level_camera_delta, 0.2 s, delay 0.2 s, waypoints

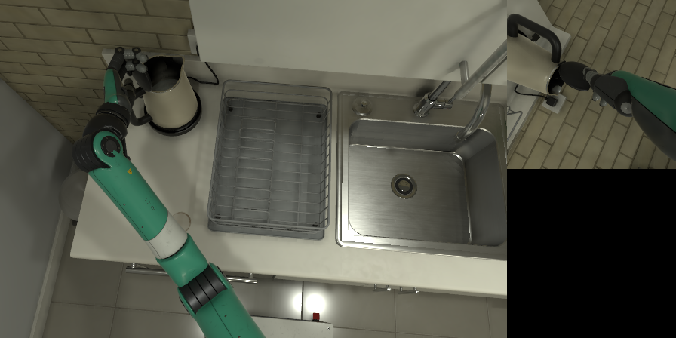R -211 776 512, 70 25 67, -70 8 71, 0, tips 83 118 98, 33 91 125, 7 94 132. Camera 1127, 1 94 33, 100 -1 0

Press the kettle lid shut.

R516501515500500500500t499500500i500500500m500501500
